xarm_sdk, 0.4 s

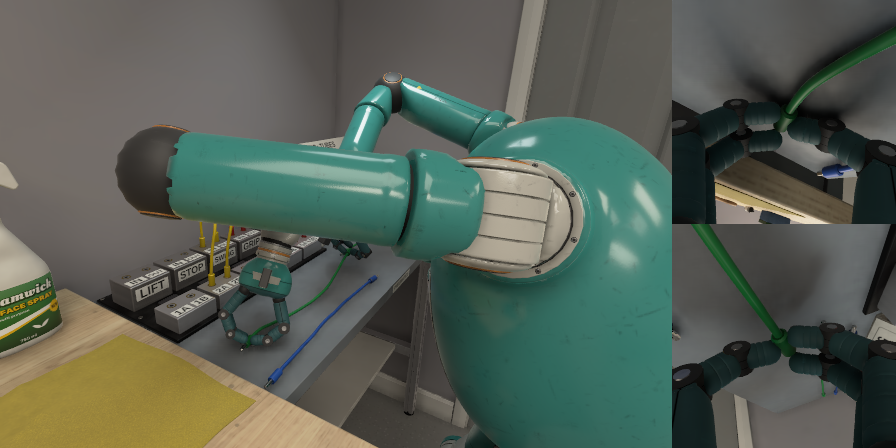R 392 -152 891, 13 -49 -86, 95 -19 26, 4, tips 0 -11 129, 12 10 131, -12 11 130. L 402 219 855, -1 50 -86, -86 -44 -25, 3, tips 0 11 129, 12 -10 130, -12 -8 130. Base. Camera 27 624 1262, 44 -84 -33, -88 -47 3
right.set_servo_cartesian([392.0, -152.0, 891.4, 163.5, 26.1, 71.3])
right.set_gripper_position(30)
right.move_thumb(0.0, -10.9, 129.4)
right.move_index(11.5, 10.3, 130.7)
right.move_middle(-11.5, 10.9, 130.5)
left.set_servo_cartesian([402.1, 218.6, 854.7, -163.8, 25.8, -55.5])
left.set_gripper_position(23)
left.move_thumb(0.0, 11.2, 129.1)
left.move_index(11.5, -10.2, 130.2)
left.move_middle(-11.5, -8.4, 129.6)
base.move(0.0, 0.0, 0.0)

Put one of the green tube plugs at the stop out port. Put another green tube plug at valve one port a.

right.set_servo_cartesian([392.1, -151.9, 891.7, 163.5, 26.1, 71.3])
right.set_gripper_position(0)
right.move_thumb(0.0, 0.9, 121.3)
right.move_index(11.5, -1.8, 123.6)
right.move_middle(-11.5, 3.8, 127.1)
left.set_servo_cartesian([402.9, 215.0, 883.9, -163.8, 25.9, -55.6])
left.set_gripper_position(0)
left.move_thumb(0.0, 0.3, 121.2)
left.move_index(11.5, -0.1, 125.3)
left.move_middle(-11.5, -1.3, 126.6)
base.move(0.0, -0.1, 0.0)
